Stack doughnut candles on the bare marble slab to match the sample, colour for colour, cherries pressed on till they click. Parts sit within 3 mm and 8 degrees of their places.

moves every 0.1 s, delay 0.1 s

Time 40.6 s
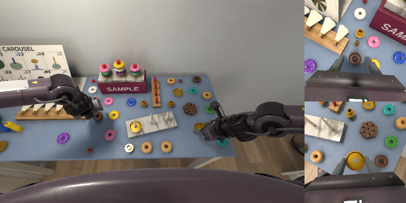C556 R554642311477591536585501552058e623529263 L426645334483591538591500541068e380545277 E498556

R491482512
R493486509500501500500
R496490505
R498494502
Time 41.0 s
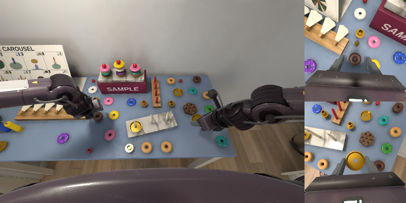C556 R550633316479591537587500549058e620523267 L426645334483591538591500541068e380545277 E498556

hold
hold
hold
hold
R502499500
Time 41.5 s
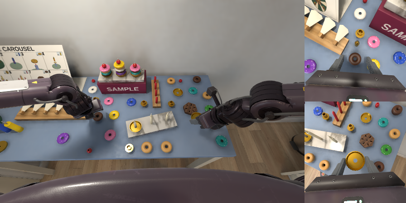C556 R549632317479591537587500549058e619522268 L426645334483591538591500541068e380545277 E498556

R504498501500501500500
R506497501500502500500
R509497502500504500500
R511496503500505500500
